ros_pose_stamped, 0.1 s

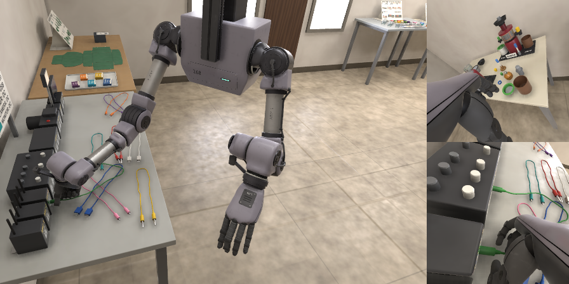R 574 -361 29, 45 -2 -90, -80 -47 -39, 15, tips 15 26 108, 23 67 110, 5 44 74, -11 40 66, -27 38 59. L 522 321 262, 0 0 -100, -100 0 0, 96, tips 15 12 123, 26 -106 124, 5 -106 125, -16 -106 122, -40 -102 103. Base. Camera 1013 480 897, -74 -36 -57, -48 88 6
right_pose: {position: {x: 0.5745, y: -0.3605, z: 0.0289}, orientation: {x: -0.832, y: 0.505, z: -0.201, w: 0.110}}
right_gripper: {position: 0.0150}
right_thumb: {thumb_x: 0.0153, thumb_y: 0.0255, thumb_z: 0.1081}
right_index: {index_x: 0.0227, index_y: 0.0673, index_z: 0.1097}
right_middle: {middle_x: 0.0050, middle_y: 0.0439, middle_z: 0.0744}
right_ring: {ring_x: -0.0113, ring_y: 0.0399, ring_z: 0.0659}
right_little: {little_x: -0.0271, little_y: 0.0379, little_z: 0.0592}
left_pose: {position: {x: 0.5216, y: 0.3215, z: 0.2620}, orientation: {x: 0.707, y: -0.707, z: 0.000, w: 0.000}}
left_gripper: {position: 0.0960}
left_thumb: {thumb_x: 0.0151, thumb_y: 0.0120, thumb_z: 0.1231}
left_index: {index_x: 0.0259, index_y: -0.1055, index_z: 0.1244}
left_middle: {middle_x: 0.0050, middle_y: -0.1063, middle_z: 0.1253}
left_ring: {ring_x: -0.0161, ring_y: -0.1063, ring_z: 0.1217}
left_little: {little_x: -0.0397, little_y: -0.1021, little_z: 0.1031}
base: {forward: 0.0000, left: 0.0000, turn_left: 0.000}

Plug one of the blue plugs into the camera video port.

right_pose: {position: {x: 0.5725, y: -0.3605, z: 0.0349}, orientation: {x: -0.832, y: 0.505, z: -0.201, w: 0.110}}
right_gripper: {position: 0.0168}
right_thumb: {thumb_x: 0.0153, thumb_y: 0.0236, thumb_z: 0.1081}
right_index: {index_x: 0.0227, index_y: 0.0693, index_z: 0.1097}
right_middle: {middle_x: 0.0050, middle_y: 0.0439, middle_z: 0.0745}
right_ring: {ring_x: -0.0115, ring_y: 0.0401, ring_z: 0.0655}
right_little: {little_x: -0.0273, little_y: 0.0383, little_z: 0.0591}
left_pose: {position: {x: 0.5217, y: 0.3215, z: 0.2621}, orientation: {x: 0.707, y: -0.707, z: 0.000, w: 0.000}}
left_thumb: {thumb_x: 0.0150, thumb_y: 0.0120, thumb_z: 0.1231}
left_index: {index_x: 0.0259, index_y: -0.1054, index_z: 0.1244}
left_middle: {middle_x: 0.0050, middle_y: -0.1062, middle_z: 0.1253}
left_little: {little_x: -0.0397, little_y: -0.1020, little_z: 0.1032}
